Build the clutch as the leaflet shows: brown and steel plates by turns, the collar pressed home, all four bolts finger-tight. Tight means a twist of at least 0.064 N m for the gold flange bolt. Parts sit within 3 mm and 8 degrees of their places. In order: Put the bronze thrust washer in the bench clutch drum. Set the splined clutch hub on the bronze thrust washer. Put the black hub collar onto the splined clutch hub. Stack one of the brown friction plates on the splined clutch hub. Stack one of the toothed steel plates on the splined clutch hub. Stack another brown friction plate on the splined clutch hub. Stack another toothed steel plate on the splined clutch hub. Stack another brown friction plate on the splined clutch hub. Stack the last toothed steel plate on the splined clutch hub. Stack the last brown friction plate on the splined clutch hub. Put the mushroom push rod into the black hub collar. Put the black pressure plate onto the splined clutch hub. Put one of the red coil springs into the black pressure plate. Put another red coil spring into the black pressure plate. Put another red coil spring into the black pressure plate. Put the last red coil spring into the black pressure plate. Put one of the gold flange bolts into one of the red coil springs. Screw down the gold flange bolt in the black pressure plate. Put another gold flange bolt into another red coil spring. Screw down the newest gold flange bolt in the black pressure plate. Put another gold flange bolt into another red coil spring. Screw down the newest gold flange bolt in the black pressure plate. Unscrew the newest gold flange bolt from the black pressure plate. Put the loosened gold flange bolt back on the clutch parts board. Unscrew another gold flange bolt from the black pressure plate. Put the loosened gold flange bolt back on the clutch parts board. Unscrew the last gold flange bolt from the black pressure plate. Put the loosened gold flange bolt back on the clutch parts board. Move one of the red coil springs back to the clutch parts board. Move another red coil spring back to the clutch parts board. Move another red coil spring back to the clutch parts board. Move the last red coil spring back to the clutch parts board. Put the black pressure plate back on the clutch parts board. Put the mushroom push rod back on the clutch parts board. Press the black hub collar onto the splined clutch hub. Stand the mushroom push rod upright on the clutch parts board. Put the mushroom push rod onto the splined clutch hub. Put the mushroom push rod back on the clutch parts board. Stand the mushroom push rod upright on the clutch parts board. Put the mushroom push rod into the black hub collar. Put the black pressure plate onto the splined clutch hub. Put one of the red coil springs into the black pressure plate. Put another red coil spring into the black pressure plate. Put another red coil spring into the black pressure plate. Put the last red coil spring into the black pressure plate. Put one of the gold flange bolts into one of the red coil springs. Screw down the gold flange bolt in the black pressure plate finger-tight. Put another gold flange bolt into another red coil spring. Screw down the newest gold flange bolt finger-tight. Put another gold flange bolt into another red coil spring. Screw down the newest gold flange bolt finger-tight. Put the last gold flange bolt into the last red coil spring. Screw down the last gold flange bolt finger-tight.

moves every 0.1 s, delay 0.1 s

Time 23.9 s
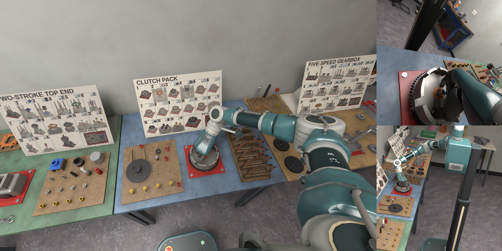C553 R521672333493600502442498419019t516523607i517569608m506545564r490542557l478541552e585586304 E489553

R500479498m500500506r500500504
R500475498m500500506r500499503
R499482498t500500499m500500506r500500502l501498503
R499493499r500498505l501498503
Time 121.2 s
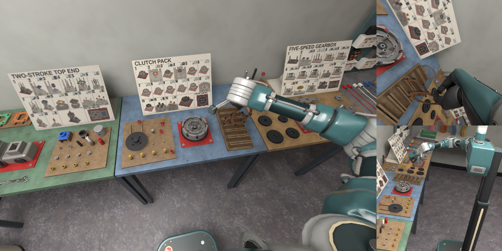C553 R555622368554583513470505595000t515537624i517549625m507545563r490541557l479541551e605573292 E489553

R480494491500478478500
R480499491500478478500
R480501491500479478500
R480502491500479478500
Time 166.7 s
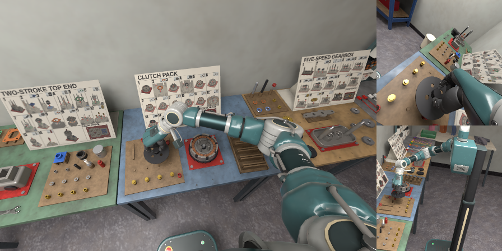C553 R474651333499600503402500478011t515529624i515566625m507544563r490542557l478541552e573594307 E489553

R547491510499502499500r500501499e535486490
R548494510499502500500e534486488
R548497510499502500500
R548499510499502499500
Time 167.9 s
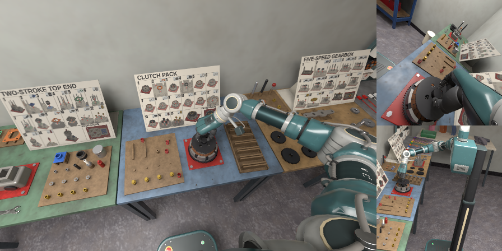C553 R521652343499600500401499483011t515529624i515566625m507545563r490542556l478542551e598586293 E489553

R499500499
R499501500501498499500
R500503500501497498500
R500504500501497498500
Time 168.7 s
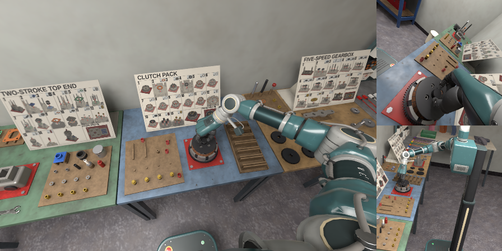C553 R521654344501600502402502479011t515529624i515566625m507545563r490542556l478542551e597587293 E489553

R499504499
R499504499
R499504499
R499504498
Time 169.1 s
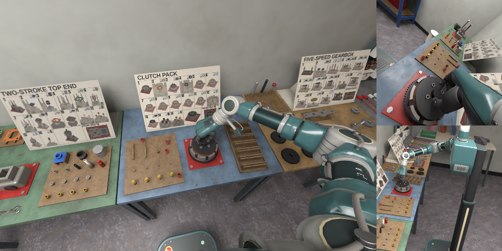C553 R521656344501600502402502479011t515529624i515566625m507545563r490542556l478542551e597588293 E489553

R499504498
R499505499
R499505499e498499502
R499504499
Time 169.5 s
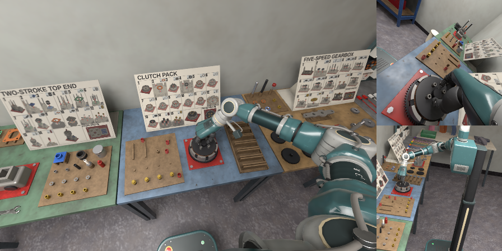C553 R521659344501600502402502479011t515529624i515566625m507545563r490542556l478542551e596588294 E489553

R499503499
R499504498
R500504499
hold
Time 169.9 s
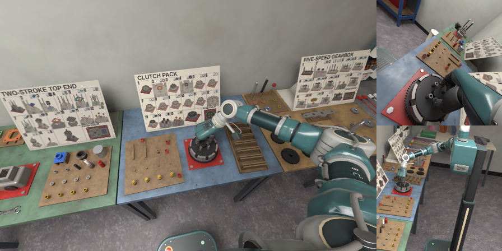C553 R521661344501600502402502479011t515529625i515566625m507545563r490542556l478542551e595589294 E489553

R499499499
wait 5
Rt500512496i502489497
Rt500506499i501494499
Rt501500500i499500500
R499498498t500499500i499501500
R500496499t500499500i500502500
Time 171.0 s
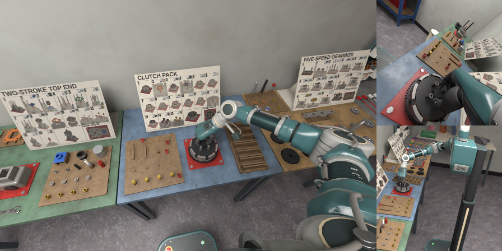C553 R521661344501600502402502479012t515528625i515566625m507545563r490542556l478542551e595589294 E489553

R500493499t500498500i500502500
R499489499t500497500i500503500
R499485498t500494500i500504500m500499505r500498503l500499501
R499482499i500503500m500499506r500498506l501498505
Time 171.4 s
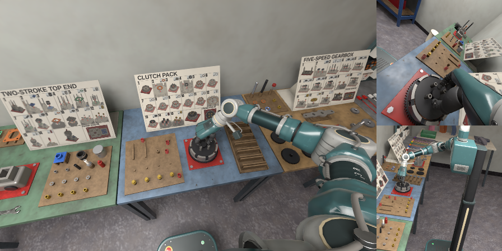C553 R521658344501600502402502479017t515525625i515570625m507545563r490542556l478542551e597587294 E489553

R499488499i500501500m499500506r500499505l500499504
R499495499m499500506r500500503l501498504
Rm500500505r500500502l501499504
Rr500500502l501499504
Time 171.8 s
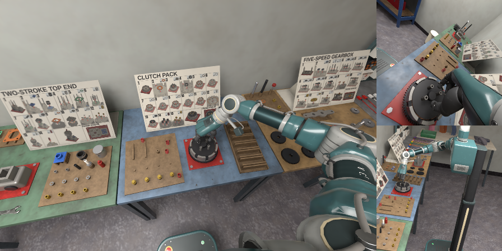C553 R521654344501600502402502479022t515521625i515572625m506543571r490541562l478539556e597586294 E489553

R497499499500501500500t500504500i500498501m500500502r500500504
R484494498500509500500t500505500i500496501
R468490497500518501500t500502500i500498500
R458496496500522501500t501511498i501489498m500500499r499500500l500500499
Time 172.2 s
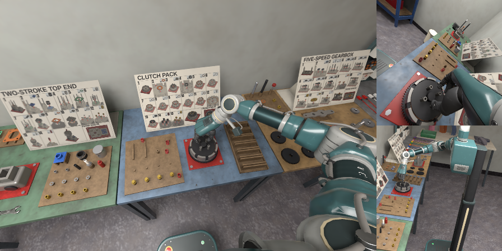C553 R517653343501600501401502488017t515525625i515570626m506543574r490540565l479539559e596587294 E489553

R453505495500523501500t500501500i500498500m500501500r500500501l500500501
R452510495500523501500m500500501
R451511495501522501500m500500501l500500501
R452512495501522501500i500501500
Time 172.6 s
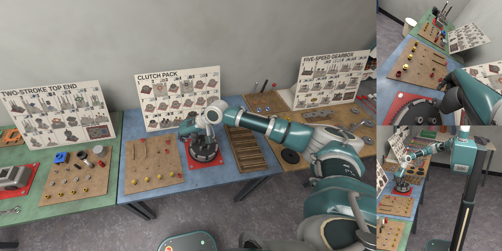C553 R498655343501600500402501522013t515527624i515567626m506543574r490540566l479539560e588593298 E489553

R453512496500523501500e468523506
R461516497500521501500
R471519497501518500500
R484513497501511500500
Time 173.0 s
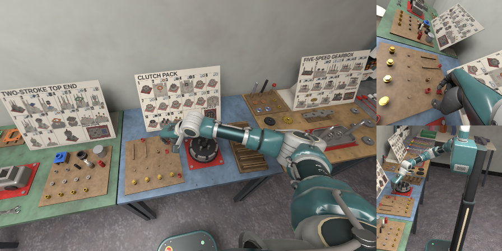C553 R480661342500600500414500551014t515526625i515567626m506543574r490541567l479539560e575603299 E489553

hold
hold
hold
hold
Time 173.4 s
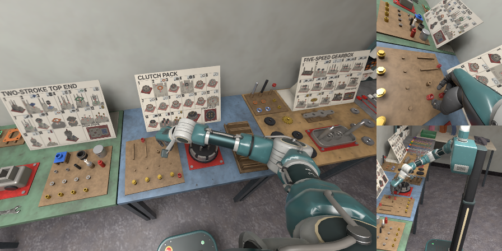C553 R477663341500600500417500556014t515526625i515567626m506543574r490541567l479539560e574605298 E489553

hold
R499514500
R499526501
R498526500499500500500
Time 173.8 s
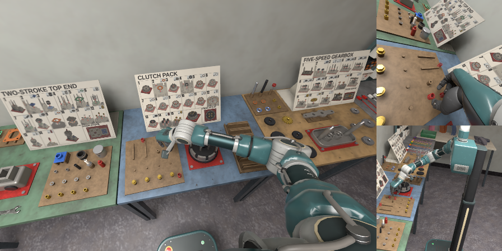C553 R477669342500600500417500556014t515526625i515567626m506543574r490541567l479539560e572607297 E489553

R498517499
R500509499
hold
hold
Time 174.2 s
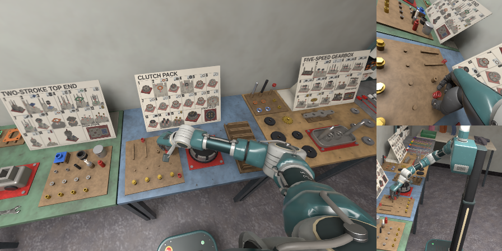C553 R477674342500600499417500556014t515526625i515567626m506543574r490541567l479539560e571608297 E489553

R499499499
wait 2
Rt500506500i500494500
hold
Rt500506500i500493500
Rt500505500i501493500
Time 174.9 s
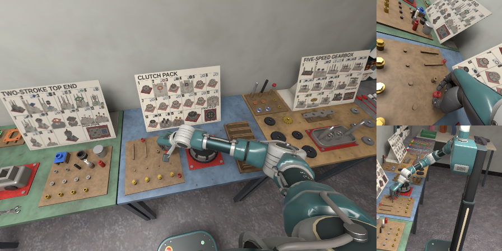C553 R477674342500600499417500556008t515530625i515563626m506543574r490541567l479539560e571608297 E489553

Rt500503500i501495500
Rt501505498i501495498m500500499r500500499l500501499
Rt501506498i501494498m500500497r500500497l501500497
Rl501500497
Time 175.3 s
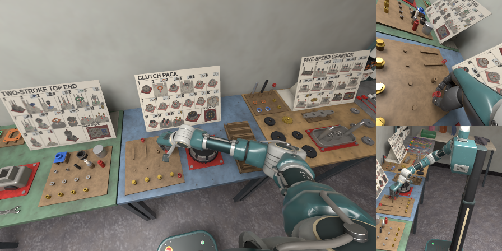C553 R477674342500600500417500556005t515532625i516560626m506543574r490541566l479539559e571608297 E489553

R500495499m500500497r500500497
R500485499i500495498m500500497r500500497l500500498
R505475498
R515468497m500500497r499501498l500501498
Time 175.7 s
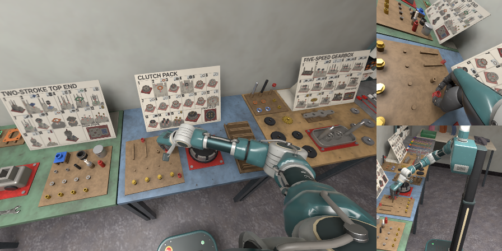C553 R477671342500600500417500556005t515532625i516560626m506544570r491540562l479539557e572607297 E489553

R527468497500501500500
R537472497
R543478495e539475491
R544480495500500499500
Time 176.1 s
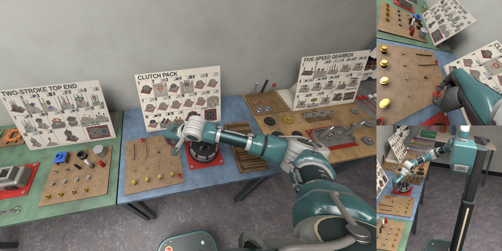C553 R488658341500600500418500557005t515532625i516560626m507544568r490541561l479540555e584601296 E489553

R544482496500501499500
R544485496
R540492496
R532503496
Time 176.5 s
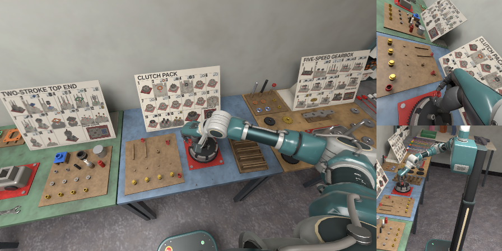C553 R508651339500600500418500558005t515532625i516560626m507544568r490541561l479540555e600590289 E489553

R521507497
R509505498
R501501499
hold
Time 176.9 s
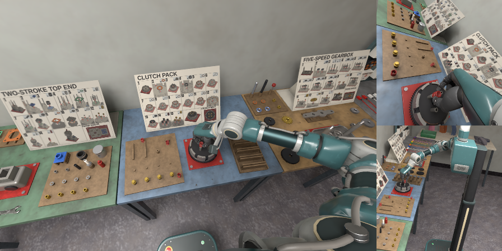C553 R517652338500600500418500558005t515532625i516560626m507544568r490541561l479540555e606585284 E489553

hold
R499501499
R499502499501500499500
R499504498502500499500
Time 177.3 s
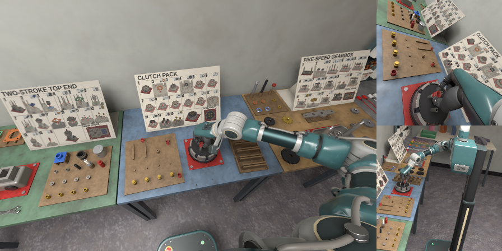C553 R517653339501600501418500558005t515532625i516560626m507544568r490541561l479540555e605586284 E489553

R498505498
R499505498
R499504499
R499504499
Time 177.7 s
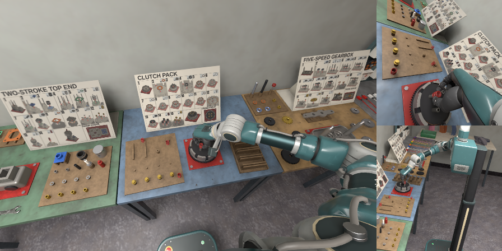C553 R517655338501600502418500558005t515532625i516560626m507544568r490541561l479540555e605587284 E489553

R499504499
R499504499
R499504499
R499504498
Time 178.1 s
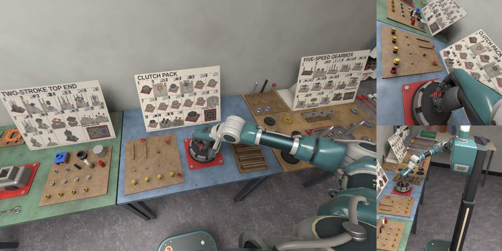C553 R517657338501600502418500558005t515532625i516560626m507544568r490541561l479540555e605588284 E489553

R499505498
R499505499
R499504499
R499504499
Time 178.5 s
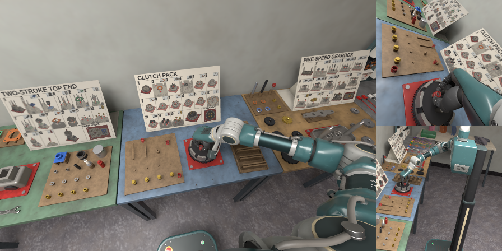C553 R517659338501600502418500558005t515532625i516560626m507544568r490541561l479540555e604589284 E489553

R499504499
R499503499
hold
hold
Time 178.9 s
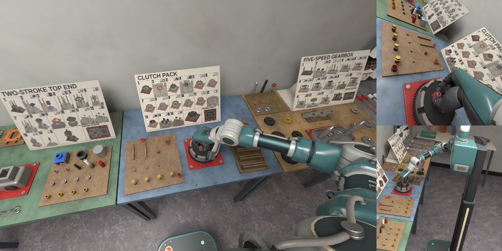C553 R517661338501600502418500558005t515532625i516560626m507544568r490541561l479540555e604589283 E489553

hold
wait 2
R500499499
hold
hold
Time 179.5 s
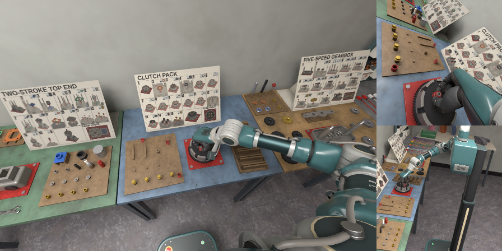C553 R517661338501600502418500558005t515532625i516560626m507544568r490541561l479540555e604589283 E489553

hold
R499499499t500503499i500498499
R499498499t499500500i500499500
R499497498t500499500i500501500
R499497498t500498500i500501500
R499494499t501498500i500502500
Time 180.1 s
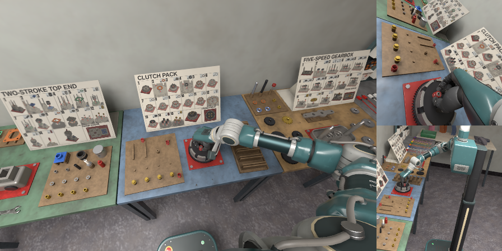C553 R517660338501600502418500558007t515531625i515561626m507544567r490541561l479540555e604589283 E489553

R497490497500501500500t500497500i499503500
R488487486500504500500t500496500i499506500m500500502r500500502l500500502
R478488474500507500500m500501503
R470496467500508500500i500503500m500501504r500500502
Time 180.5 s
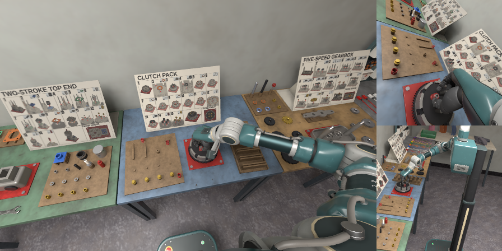C553 R515656336501600501420500560011t515528625i515564626m507544568r490541561l479540555e604589283 E489553

R467505464500509500500m500500502r500500502l500500502e485525498
R466510462499509501500m500500502r500500502
R467511463499509501500m499500502r500500502
R472515469500508500500l501500501
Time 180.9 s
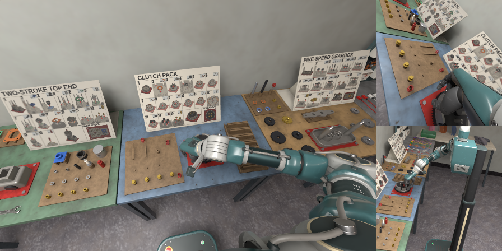C553 R500658320500600500429500571015t515526625i515567626m507544572r490541564l478540558e596603281 E489553

R479518476500506500500m500500502r500499501
R488513486500504500500r500499501
Rl500499501
hold
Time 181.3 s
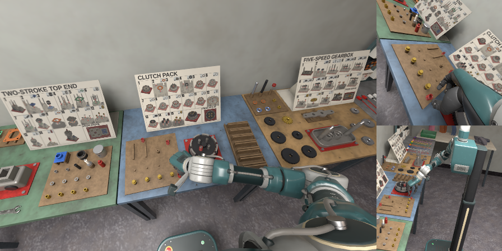C553 R493663312500600500435500576015t515526625i515567626m506544574r490540566l479540559e590611278 E489553

hold
R499513500500499500500
R499525500
R499525499
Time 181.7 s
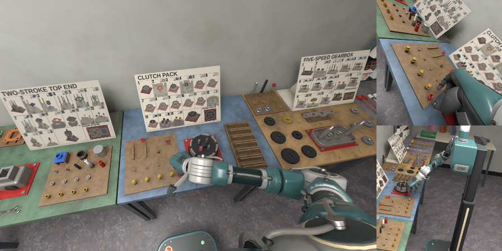C553 R493667312500600500435500576015t515526625i515567626m507544574r490540566l478539560e589612277 E489553

R499517499
R500509499
hold
hold
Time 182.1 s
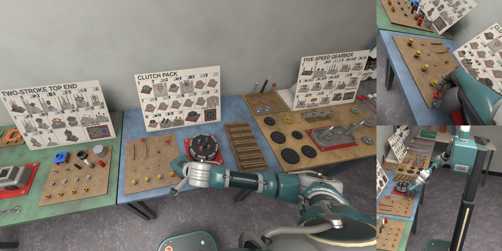C553 R493674312500600500435500576015t515526625i515567626m507544574r490540566l478539560e589613276 E489553

hold
Rt500504500i500496500
Rt500506500i500494500
Rt500506500i500494500
Rt500505500i501493500
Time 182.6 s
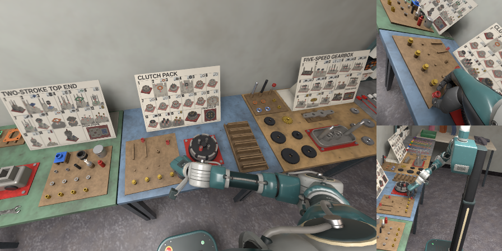C553 R493674312500600500435500576007t515531625i515562626m507544574r490540566l478539560e589613276 E489553

Rt500505500i501493500
Rt501503499i501496499
R499498499t501506498i501494498m500499497r500501498l501501498
R499491499m500500497r500500497
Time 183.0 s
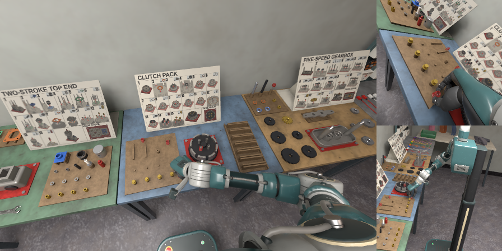C553 R493673312500600500435500576005t515532625i516560626m507544573r490540565l479539559e589613276 E489553

R500480500t500509498i501492498m500500497r500500497l501500497
R506471507500498500500m500500497r500500497l500500498
R513466515500497500500e516475515
R519466522500496500500m500500497r500501498l500501498e521468516
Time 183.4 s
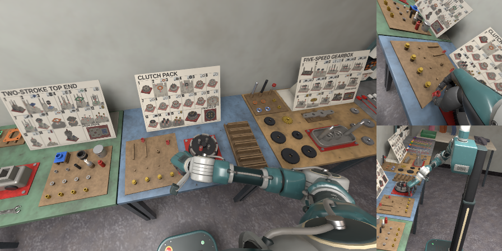C553 R496662316500600500433500575004t515533625i516560626m507544569r490540562l479540556e593607279 E489553

R523469527500495500500
R526474531500494500500
R527478533500493500500
R529483534500494500500
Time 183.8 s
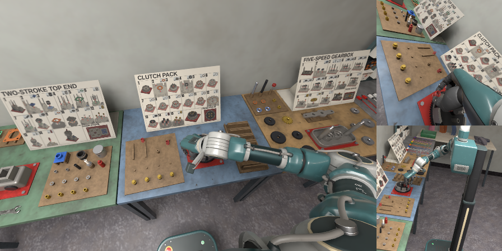C553 R505652327500600500428500569004t515533625i516560626m507544568r490541561l479541555e600597283 E489553

R530487535500494500500
R529495535499493500500
R527503534500494500500
R523510527500495500500
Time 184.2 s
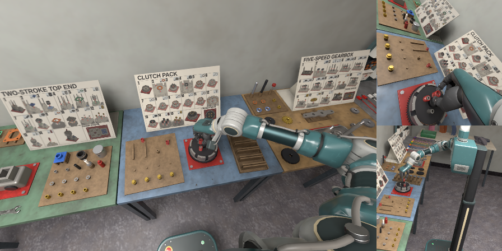C553 R518648342500600500422500562004t515533625i516560626m507544568r490541561l479541555e606585284 E489553

R517513518500496500500
R508508509
R501502502
R499500499
